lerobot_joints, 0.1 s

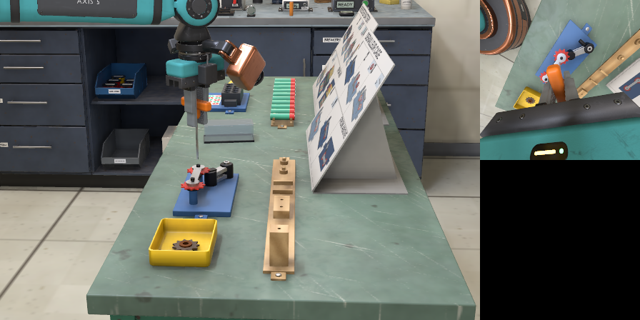R joints -20 -1 96 0 85 62, 610 202 159, 0 0 -100, 66 75 0, 16. Camera 786 -1182 556, -6 94 -33, 100 6 -1
{"j1.pos": -20.3, "j2.pos": -1.3, "j3.pos": 96.0, "j4.pos": -0.2, "j5.pos": 85.2, "j6.pos": 61.8, "grip.pos": 15}

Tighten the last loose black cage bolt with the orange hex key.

{"j1.pos": -19.3, "j2.pos": -1.8, "j3.pos": 96.3, "j4.pos": -0.3, "j5.pos": 85.4, "j6.pos": 30.9, "grip.pos": 0}
